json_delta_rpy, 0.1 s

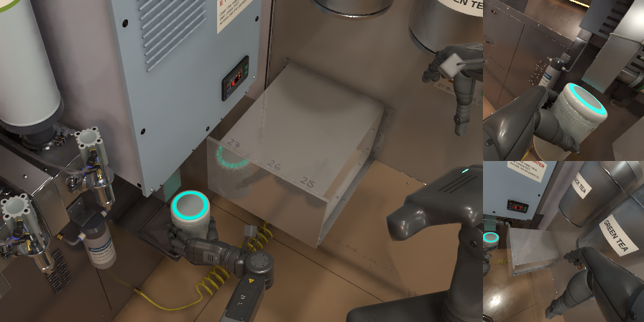R 429 -88 1134, 0 0 -100, 100 0 0, 96, tips 15 -12 123, 21 106 124, 4 106 125, -13 107 122, -28 104 102. L 629 313 560, 93 16 -33, 12 -98 -14, 87, tips 14 6 125, 20 -98 126, 4 -92 127, -12 -90 121, -27 -92 108. Camera -128 379 1804, 59 -15 -79, -20 -98 3

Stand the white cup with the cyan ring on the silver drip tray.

{"right": {"position": {"x": 0.2, "y": 0.4, "z": 0.0}}, "left": {"position": {"x": 8.0, "y": 6.6, "z": -1.0}, "rotation": {"roll": 0.2, "pitch": -0.4, "yaw": -1.1}, "grip": 0.75}}
